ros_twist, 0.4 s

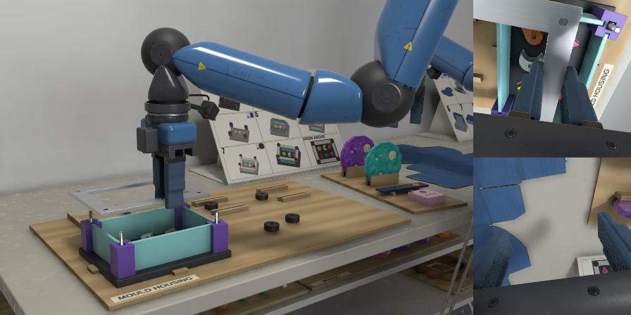R 485 -271 142, 0 0 -100, 0 100 0, 94. L 376 527 103, 1 0 -100, -100 6 0, 23. Base. Camera -318 960 345, 75 -62 -21, -63 -77 1

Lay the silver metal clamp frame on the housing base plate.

right_twist: {linear: {x: 0.000, y: 0.000, z: 0.000}, angular: {x: 0.00, y: 0.00, z: 0.00}}
right_gripper: {position: 0.094}
left_twist: {linear: {x: -0.115, y: 0.007, z: -0.011}, angular: {x: -0.02, y: 0.00, z: 0.02}}
left_gripper: {position: 0.000}
cmd_vel: {linear: {x: 0.000, y: 0.000}, angular: {z: 0.000}}
